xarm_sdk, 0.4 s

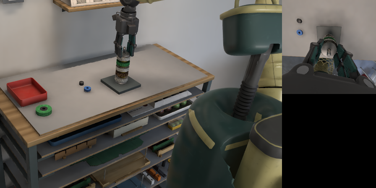R 671 63 173, 0 0 -100, 0 -100 0, 42. Camera -475 658 756, 73 -45 -52, -46 -88 12
arm.set_servo_cartesian([670.9, 63.2, 173.2, 179.8, 0.2, 0.0])
arm.set_gripper_position(319)

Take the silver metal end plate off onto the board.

arm.set_servo_cartesian([671.5, 64.0, 184.0, 179.8, 0.2, 0.0])
arm.set_gripper_position(246)
